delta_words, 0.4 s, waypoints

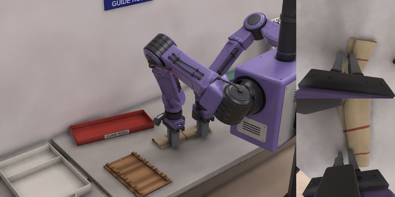R 210 993 1583, 0 100 0, -47 0 88, 20. L 83 996 1517, 0 100 1, -47 -1 88, 20. Base. Camera 1815, -1 46 89, 100 2 0

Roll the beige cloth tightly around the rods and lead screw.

R left 5 up 1 away 10 ccw 1 open 1 L left 3 up 1 away 6 ccw 1 open 1 B500500500
